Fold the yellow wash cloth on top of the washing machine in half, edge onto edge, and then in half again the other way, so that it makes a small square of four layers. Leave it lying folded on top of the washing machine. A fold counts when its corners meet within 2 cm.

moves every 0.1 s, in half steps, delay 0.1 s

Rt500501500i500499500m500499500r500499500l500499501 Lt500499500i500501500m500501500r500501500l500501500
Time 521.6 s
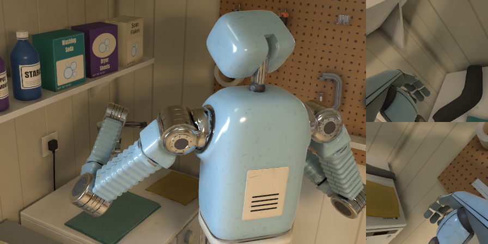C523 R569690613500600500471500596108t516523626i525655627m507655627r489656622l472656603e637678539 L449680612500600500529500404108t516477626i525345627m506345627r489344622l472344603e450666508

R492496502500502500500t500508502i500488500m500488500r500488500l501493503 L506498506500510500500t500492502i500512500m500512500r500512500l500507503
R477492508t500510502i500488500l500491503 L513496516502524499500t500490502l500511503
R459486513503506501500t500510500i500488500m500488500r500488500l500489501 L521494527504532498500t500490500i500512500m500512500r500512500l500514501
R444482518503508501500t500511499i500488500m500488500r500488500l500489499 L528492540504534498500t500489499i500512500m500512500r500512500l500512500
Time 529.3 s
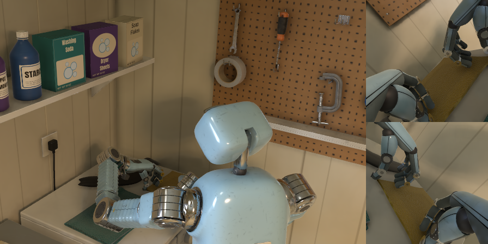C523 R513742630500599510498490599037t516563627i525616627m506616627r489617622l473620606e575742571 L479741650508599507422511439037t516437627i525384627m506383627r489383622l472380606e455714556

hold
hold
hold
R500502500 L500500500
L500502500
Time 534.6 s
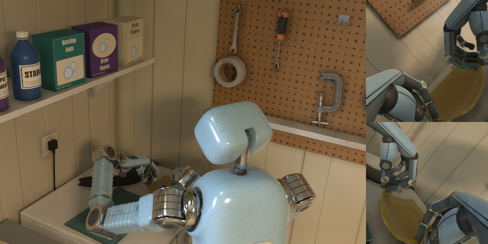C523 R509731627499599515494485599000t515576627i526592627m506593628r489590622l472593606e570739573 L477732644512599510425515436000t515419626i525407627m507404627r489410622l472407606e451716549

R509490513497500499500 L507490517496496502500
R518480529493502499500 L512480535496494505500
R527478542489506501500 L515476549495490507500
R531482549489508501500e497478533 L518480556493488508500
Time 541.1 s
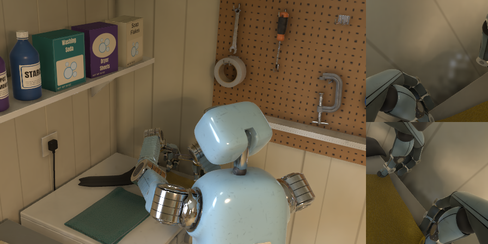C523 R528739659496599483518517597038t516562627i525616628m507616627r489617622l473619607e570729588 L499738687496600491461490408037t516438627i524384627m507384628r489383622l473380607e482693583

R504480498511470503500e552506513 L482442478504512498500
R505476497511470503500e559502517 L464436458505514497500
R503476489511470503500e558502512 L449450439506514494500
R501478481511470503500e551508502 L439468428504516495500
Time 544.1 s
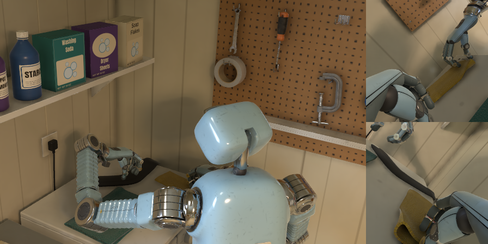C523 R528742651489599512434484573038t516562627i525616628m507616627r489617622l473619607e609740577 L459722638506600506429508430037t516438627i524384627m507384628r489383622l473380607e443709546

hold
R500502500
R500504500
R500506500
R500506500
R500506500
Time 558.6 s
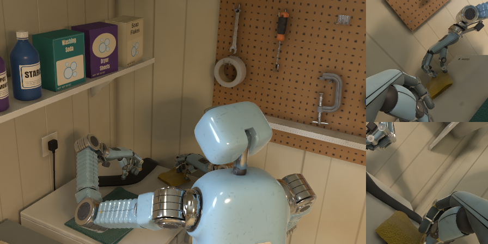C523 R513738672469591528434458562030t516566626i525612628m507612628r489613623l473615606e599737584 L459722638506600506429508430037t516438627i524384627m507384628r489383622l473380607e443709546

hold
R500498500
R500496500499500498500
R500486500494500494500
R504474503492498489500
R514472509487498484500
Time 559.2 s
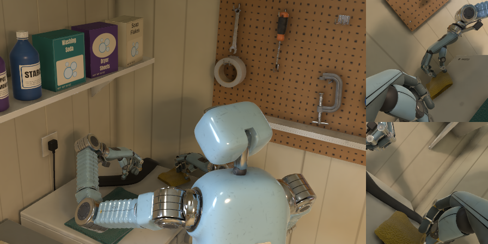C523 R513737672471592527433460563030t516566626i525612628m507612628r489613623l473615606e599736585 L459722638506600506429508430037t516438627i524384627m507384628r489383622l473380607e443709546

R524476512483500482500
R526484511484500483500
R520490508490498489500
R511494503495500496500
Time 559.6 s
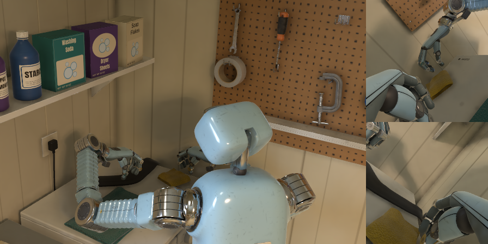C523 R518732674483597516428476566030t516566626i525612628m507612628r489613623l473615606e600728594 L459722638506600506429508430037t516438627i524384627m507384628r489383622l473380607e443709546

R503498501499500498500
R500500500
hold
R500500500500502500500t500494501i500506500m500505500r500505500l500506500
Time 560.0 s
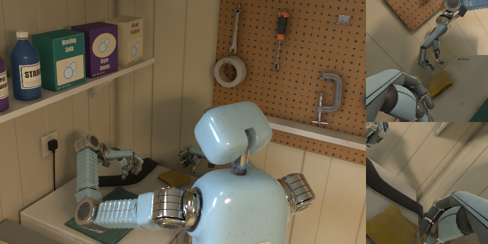C523 R519731675485598514428479566030t516566626i525612628m507612628r489613623l473615606e600726595 L459722638506600506429508430037t516438627i524384627m507384628r489383622l473380607e443709546

R496498500496512497500t500490501i500511500m500510500r500510500l500510500
R492498502492522498500
R488496504492528498500
R488496504491532496500
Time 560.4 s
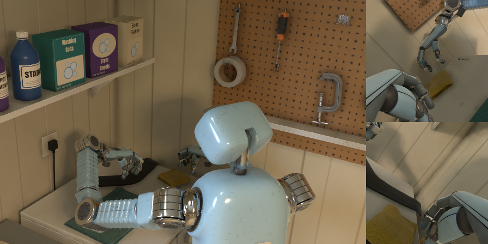C523 R518731675487598512434482573046t516558627i525621628m507621628r489621623l472624606e597726595 L459722638506600506429508430037t516438627i524384627m507384628r489383622l473380607e443709546

R488494504489532497500
R487496505489532497500
R488496507489532497500
R488498504489532497500
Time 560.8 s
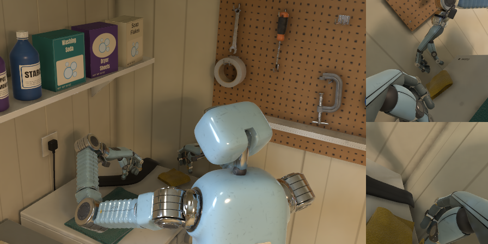C523 R516731676492599507453490588049t516557628i525622628m507622627r489623623l473625606e587725596 L459722638506600506429508430037t516438627i524384627m507384628r489383622l473380607e443709546

R488500504489532497500e457478509
R487500505491532496500e464468517
R488500507491532496500e468462521
R489502506489532497500e468458521
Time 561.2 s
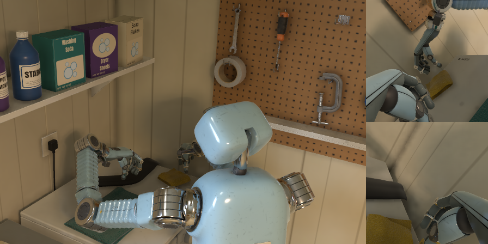C523 R513731677495600500477499597049t516557628i525622628m507622627r489623623l473625606e578720599 L459722638506600506429508430037t516438627i524384627m507384628r489383622l473380607e443709546

R490504503489532497500e467456520
R490504503489532497500e464456517
R491504505489532497500e455458510
R492504506489532497500e450458504 L500498500
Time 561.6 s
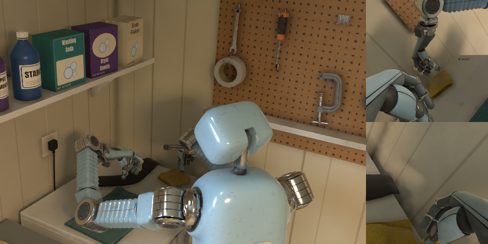C523 R511732678496600492503508600049t516557628i525622628m507622627r489623623l473625606e570711603 L459722638506600506429508430037t516438627i524384627m507384628r489383622l473380607e443709546

R493504504491530496500
R494508501492526498500
R495524498
R497538495500504500500
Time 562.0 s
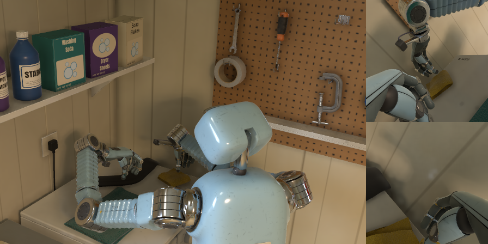C523 R509733678496599485526515595049t516557628i525622628m507622627r489623623l473625606e560701603 L459722638506600506429508430037t516438627i524384627m507384628r489383622l473380607e443709547

R500530496
R499510498
hold
hold
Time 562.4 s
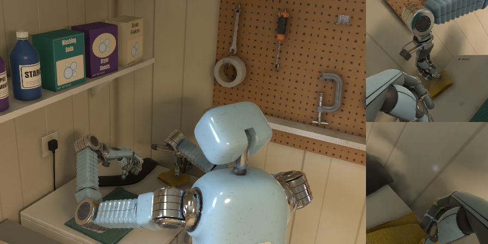C523 R508739678496599485528515595049t516557628i525622628m507622627r489623623l473625606e559704602 L459722638506600506429508430037t516438627i524384627m507384628r489383622l473380607e443709547

Rt500505500i500495500m500495500r500495500l500495500
hold
R500500500i500495500m500495500r500495500l500495500
Rt500504499i500495500m500495500r500495500l500495500
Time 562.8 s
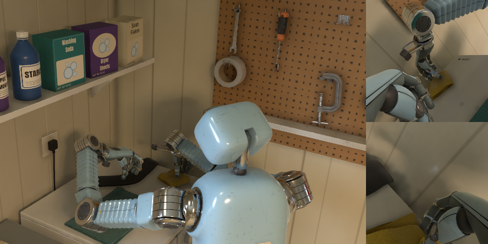C523 R508739678496599485528515595041t516561628i525618628m507618628r489619623l472621606e559704602 L459722638506600506429508430037t516438627i524384627m507384628r489383622l473380607e443709547

Ri500495500m500495500r500495500l500495500
R502500499t500503499i500495500m500495500r500495500l500495500
Rt500505500i500495500m500495500r500495500l500495500
Rt500505502i500495500m500495500r500495500l500495500
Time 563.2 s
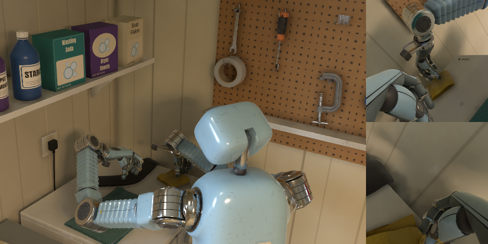C523 R509739678496599485528515595031t517565627i525613628m507612628r489613623l472615606e559704601 L459722638506600506429508430037t516438627i524384627m507384628r489383622l473380607e443709547

Rt500505501i500495500m500495500r500495500l500495500
Rt500506499i500495500m500495500r500495500l500495500
Ri500495500m500495500r500495500l500495500
Ri500495500m500495500r500495500l500495500
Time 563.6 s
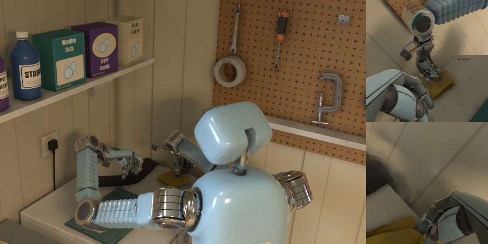C523 R509739678496599485528515595019t517571627i525607628m507606628r489606623l472608606e559704602 L459722638506600506429508430037t516438627i524384627m507384628r489383622l473380607e443709547

Ri500495500m500495500r500495500l500495500
Ri500494500m500495500r500495500l500495500
Rt499506499i500494500m500494500r500495500l500495500
Rt499506500i500494500m500494500r500495500l500495500
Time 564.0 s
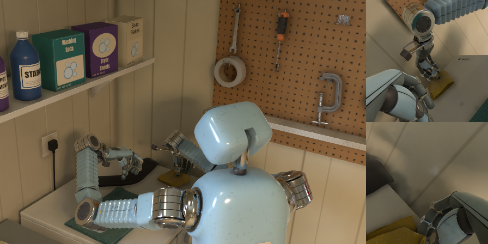C523 R509739678496599485528515595010t517574627i525600628m507600628r489600623l472602606e559704602 L459722638506600506429508430037t516438627i524384627m507384628r489383622l473380607e443709547

Rt500504500i500494500m500494500r500495500l500495500
Rt500494501i500494500m500494500r500495500l500495500
Ri500493499m500494499r500495500l500495500
Rt500505499i499498499m500499499r500495500
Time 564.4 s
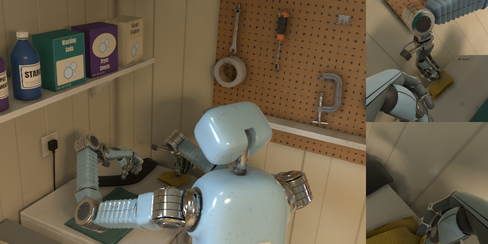C523 R509739678496599485528515595004t516573628i525594628m507593628r489594623l472596606e559704602 L459722638506600506429508430037t516438627i524384627m507384628r489383622l473380607e443709547

Rt501515496i499498499m500499499
Rt501518495i498496498m500499499
Rt501515495m499497499
hold
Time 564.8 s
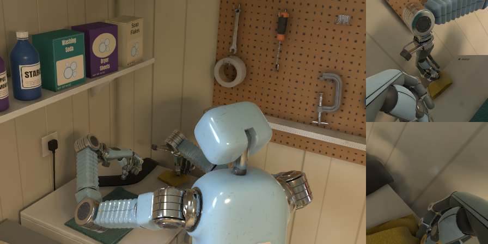C523 R509739678496599485528515595000t516577627i525594627m507594627r489590623l472593606e559704602 L459722638506600506429508430037t516438627i524384627m507384628r489383622l473380607e443709547

hold
R500502500
Ri499493498
hold
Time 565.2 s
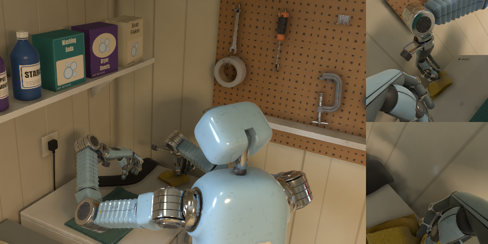C523 R508739678496599485528515595000t516578627i525594627m506594627r489590623l472593606e559704601 L459722638506600506429508430037t516438627i524384627m507384628r489383622l473380607e443709547

hold
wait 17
R500492500502498499500
R499484503504494498500
R498480508506492499500
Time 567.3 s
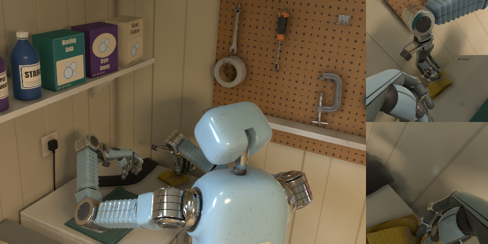C523 R508739678496599486527515595000t516578627i525594627m506594627r489590623l472593606e559704602 L459722638506600506429508430037t516438627i524384627m507384628r489383622l473380607e443709547

R498480513506492499500
R496486514506494499500
R496492514504496500500
hold
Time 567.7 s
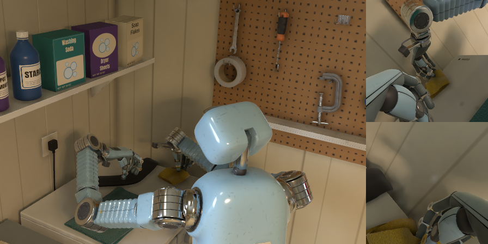C523 R508735681498599490522510597000t516578627i526594627m506594627r489590623l472593606e560703602 L459722638506600506429508430037t516438627i524384627m507384628r489383622l473380607e443709547

R501498502502498499500
hold
hold
hold
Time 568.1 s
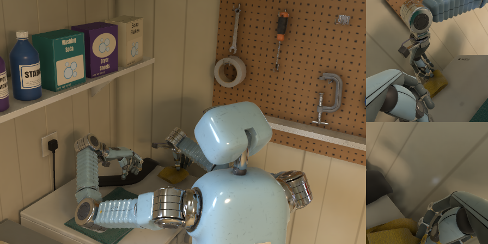C523 R508735682499600491520509598000t516578627i526594627m506594627r489590623l472593606e560702603 L459722638506600506429508430037t516438627i524384627m507384628r489383622l473380607e443709547

hold
hold
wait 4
Ri500504501
Ri500506502
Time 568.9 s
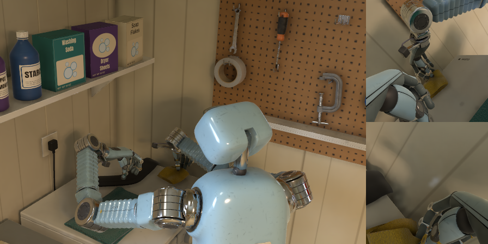C523 R508735682499600491520509598000t516578627i526595627m506594627r489590623l472593606e560702603 L459722638506600506429508430037t516438627i524384627m507384628r489383622l473380607e443709547

Ri500506502
Ri500506501
Ri500506501
Ri500506501
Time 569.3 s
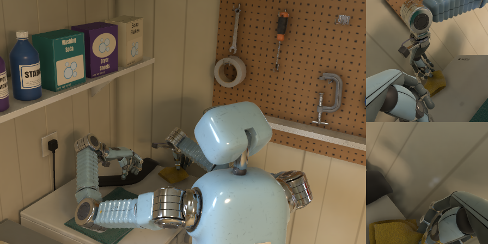C523 R508735682499600491520509598000t517583625i526603630m506596628r489590623l472593606e560702603 L459722638506600506429508430037t516438627i524384627m507384628r489383622l473380607e443709547

Ri499506501
Ri499506501
Ri499506501
Ri499506500
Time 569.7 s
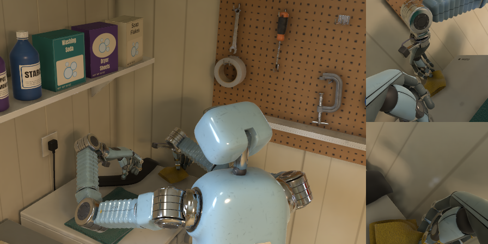C523 R508735682499600491520509598004t517583625i525611631m506596628r489590623l472593606e560702603 L459722638506600506429508430037t516438627i524384627m507384628r489383622l473380607e443709547

Ri499506500
Ri499506500
Rt500497500i501491496m500512499r500518500l500514500
R501502502t499477502i501497496m500517499r500525500l500521500
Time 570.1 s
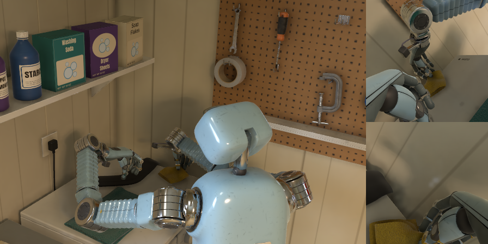C523 R508735682499600491520509598007t517584625i524618631m506596628r489590623l472594606e560702603 L459722638506600506429508430037t516438627i524384627m507384628r489383622l473380607e443709547

R502504504t499473501m501521498
R501506506t499482501m500512499l501513500
R501506506t500496501i500501500m500503500l501506500
R502506504t500503501m500498501
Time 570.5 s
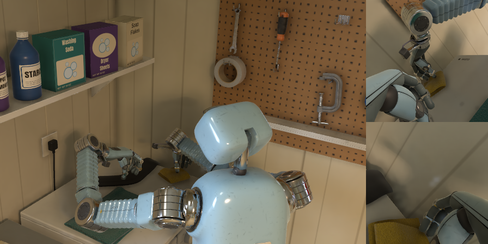C523 R508736683499600491520509598039t516561627i525614627m506617626r489614623l472616607e560702603 L459722638506600506429508430037t516438627i524384627m507384628r489383622l473380607e443709547

R502504504
R502502504t500503497
Rm500499500
hold
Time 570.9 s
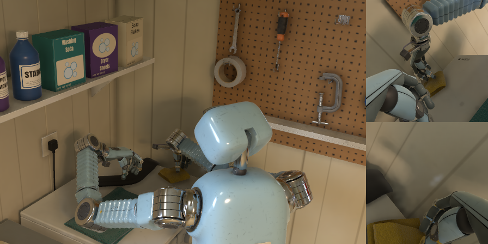C523 R508737684499600491520509598035t516563627i525614627m507615627r489614623l473618606e559702603 L459722638506600506429508430037t516438627i524384627m507384628r489383622l473380607e443709547

hold
hold
R500492500503488501500t500499500
R503484501505474502500
R512478501506468503500
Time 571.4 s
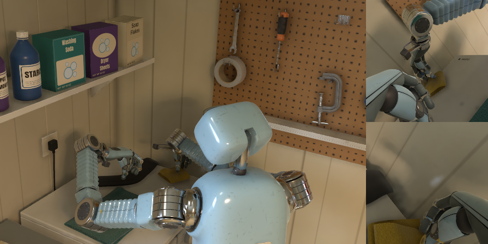C523 R508736684499600492516508598033t516565627i525614627m506614627r489614623l473618606e561703603 L459722638506600506429509430037t516438627i524384627m507384628r489383622l473380607e443709547

R515474499506468503500
R525480496508470502500
R532488492507470501500
R536494490505468502500
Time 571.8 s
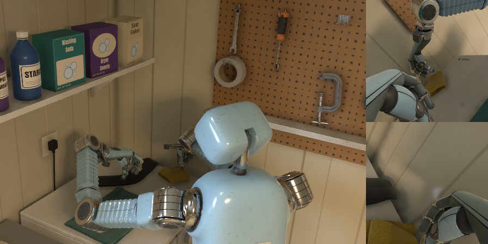C523 R511731684498600498492502600034t516564627i525614627m506614627r489615623l473618606e573710604 L459722638506600506429509430037t516438627i524384627m507384628r489383622l473380607e443709547

R536496490506468503500e573524497
R538498491506470503500
R537498489505470502500
R531500490505470502500
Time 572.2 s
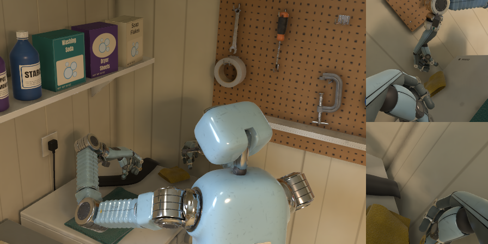C523 R519730682497600503468496595034t516564627i525614627m506614627r489615623l473618606e589716603 L459722638506600506429509430037t516438627i524384627m507384628r489383622l473380607e443709547

R528500492505470502500
R522500495505470502500
R516498496506472503500
R508498498504482503500
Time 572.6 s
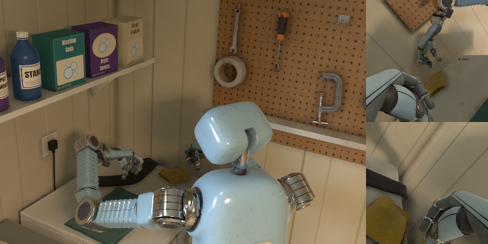C523 R525730680495600507447492584034t516564627i525614627m506614627r489615623l473618606e601718602 L459722638506600506429509430037t516438627i524384627m507384628r489383622l473380607e443709547

hold
R500500500500500500500
hold
R499500498500502500500t500504501i500495500m500495500r500495500l500495500
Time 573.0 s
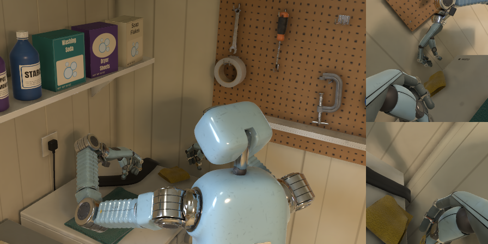C523 R526730680493599508440490579034t516564627i525614627m506614627r489615623l473618606e604718601 L459722638506600506429508430037t516438627i524384627m507384628r489383622l473380607e443709547

R484500495499510498500t500505501
R465500494497518499500t500504500i500495500m500495500r500495500
R451500492497526499500t500504500i500495500m500495500r500495500l500495500
R444500489497530499500t500504500i500499500m500499500
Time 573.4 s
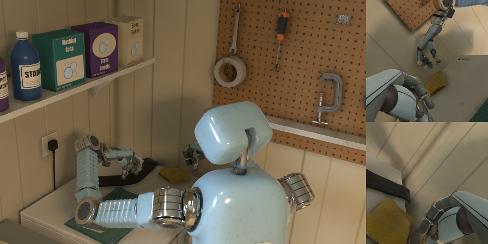C523 R521730679495600507448491585024t516569627i525609627m506609627r489609623l473613606e600718601 L459722638506600506429508430037t516438627i524384627m507384628r489383622l473380607e443709547

R442500488496530497500t500505500i500498499
R441502491498530496500t500502500i500499500m500499500
R443510491499530498500i500497500
R450518490497530499500t500503499i499494499m500495499
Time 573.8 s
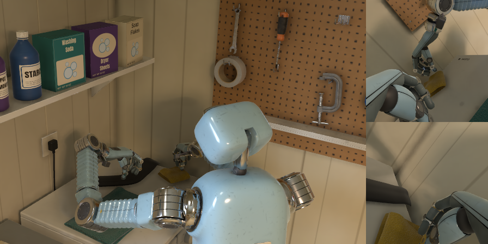C523 R508731677498600506469494595016t516574627i525606627m506607627r489606623l473609606e583717602 L459722638506600506429508430037t516438627i524384627m507384628r489383622l473380607e443709547

R467528493497526499500t500499499i500499500m500498500e453484497
R485534497499522498500t500499499i500499500e479486502
R500528500499516498500t500497500i501503501e487494500
R502518499497510499500t500498500
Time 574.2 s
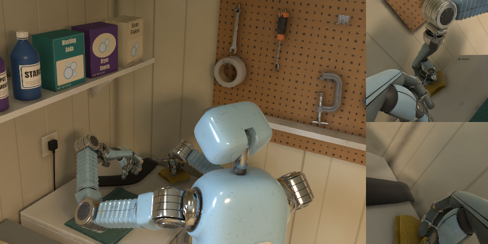C523 R502738676500600504488496599014t516574626i525604627m506605627r489606623l473609606e572714601 L459722638506600506429508430037t516438627i524384627m507384628r489383622l473380607e443709546

R499508498
hold
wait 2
Rm500501500
R500502500i499501500
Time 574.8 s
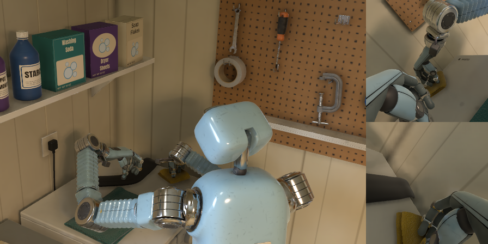C523 R502739676500600503491497600016t516573626i525605627m506605627r489606623l473609606e570714600 L459722638506600506429508430037t516438627i524384627m507384628r489383622l473380607e443709547

hold
R502502499
R502502499
R503502494500488500500t499499500
R506502486500474500500i501500500
R506502481500470500500
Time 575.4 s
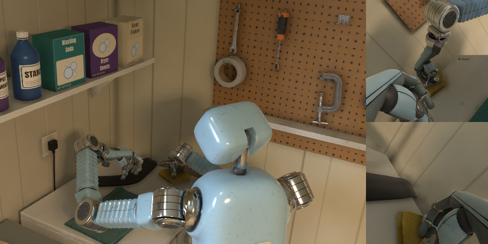C523 R502740675500600504485496599016t516573626i524606627m506606627r489606623l473609606e572715600 L459722638506600506429509430037t516438627i524384627m507384628r489383622l473380607e443709546

R506504481500468500500t500498500
R506504481498468501500
R506504481498470501500m500499500
R506504481500470500500
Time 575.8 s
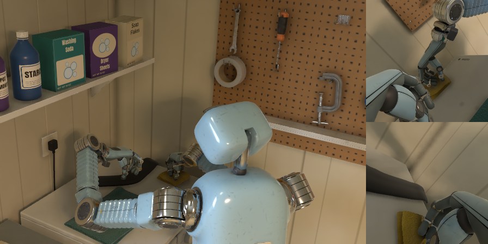C523 R503740671499600503462496592017t516572626i525605627m506606627r489606623l473609606e581719600 L459722638506600506429509430037t516438627i524384627m507384628r489383622l473380607e443709547

R508504480500468500500t500499501i500500501
R508504480498468501500
R506504481498468501500
R506506481500468500500
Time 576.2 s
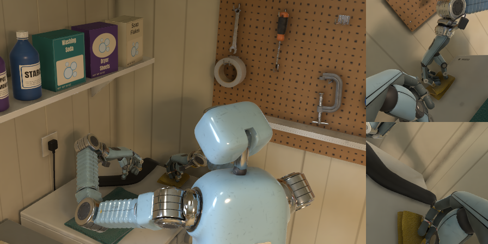C523 R504740667498600503441496580016t516572626i525605628m506605627r489606623l473609606e590720601 L459722638506600506429509430037t516438627i524384627m507384628r489383622l473380607e443709547

R506506481500468500500
R509506482498470501500i500501500
R507506483497472499500
R505506488497482499500
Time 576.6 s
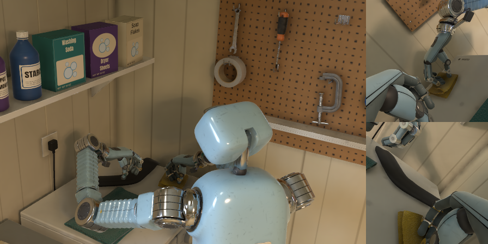C523 R505740663497600503424495564016t516573626i525605627m506605627r489606623l473609606e597719601 L459722638506600506429509430037t516438627i524384627m507384628r489383622l473380607e443709547

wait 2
R502504499500500500500
Rm500500501
R500498500500502500500t500496502i500507500m500506500r500506500l500505500
R500492500498512496500t500487501i500521500m500519500r500514500l500513499
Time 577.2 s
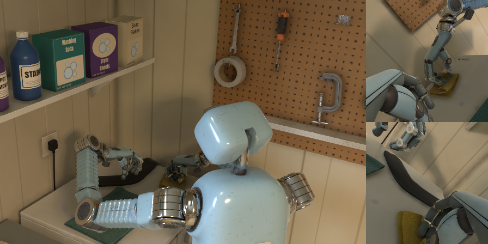C523 R506740662496600503420495560016t516573626i525605627m506605627r489606623l473609606e599718602 L459722638506600506429508430037t516438627i524384627m507384628r489383622l473380607e443709547

R500486500496524497500t502488499i500523499m500522499l500513499
R506474511496530497500i500519499m500520499r500511499l500510499
R510466524498532496500t500496500i500505499m500505499l500506500
R515472533498532496500t498495502i500496500m500497500
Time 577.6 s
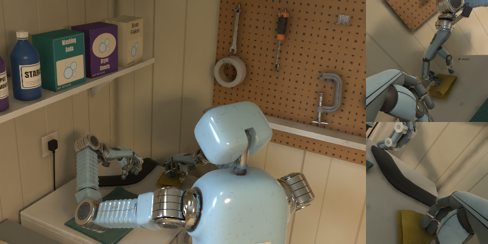C523 R506737663498600501431498572050t518561626i525628627m507627627r489620623l472623606e596718602 L459722638506600506429508430037t516438627i524384627m507384628r489383622l473380607e443709547

R519482540496530497500i500493501m500494501
R518488538496530497500t500499498m500496501
R515490533498530496500
R511492526498530496500i500499500m500499500
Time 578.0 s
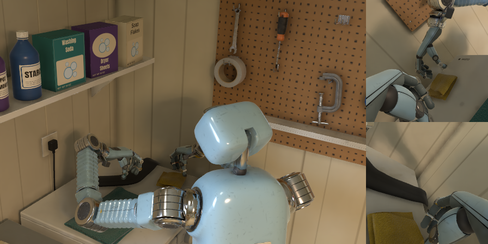C523 R510732671500600498450502587051t516556628i525623627m507623627r489623622l472626606e590714605 L459722638506600506429508430037t516438627i524384627m507384628r489383622l473380607e443709547

R508494519499528498500
R504498507499518498500
R501498502
hold
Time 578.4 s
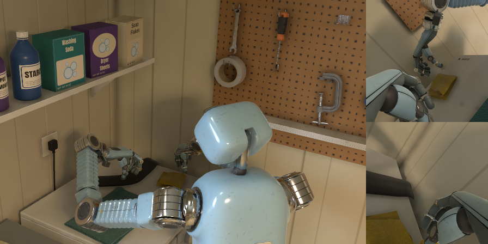C523 R512731676501600496468504595051t516556628i525622627m506623627r489623622l472626606e585711606 L459722638506600506429508430037t516438627i524384627m507384628r489383622l473380607e443709547

hold
hold
Lt516492499i501489501m500494502r500499500
R502500499 Lt543473488i502462500m500471507r499486503l499496500
Lt553454468i503434483m499434497r498458502l494481498
